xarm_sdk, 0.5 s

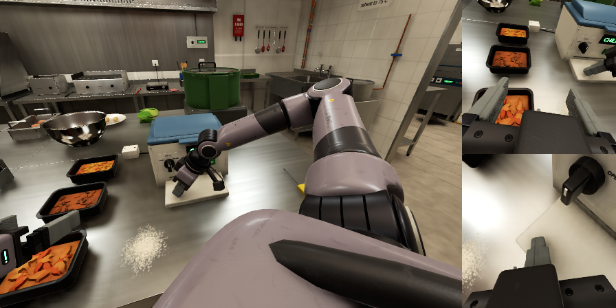R 456 -405 38, 52 15 -84, 18 -98 -6, 0. L 503 -126 160, 51 -75 -43, -83 -56 0, 94. Camera 98 -77 430, 41 -77 -49, -88 -47 0
right.set_servo_cartesian([456.1, -404.9, 37.7, -175.7, -32.3, 8.3])
right.set_gripper_position(0)
left.set_servo_cartesian([503.1, -126.3, 159.8, -180.0, -64.8, -55.8])
left.set_gripper_position(848)

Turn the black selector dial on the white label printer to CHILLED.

right.set_servo_cartesian([442.8, -420.2, 55.8, -176.8, -30.4, 6.8])
right.set_gripper_position(353)
left.set_servo_cartesian([505.1, -128.5, 158.1, -180.0, -64.5, -55.8])
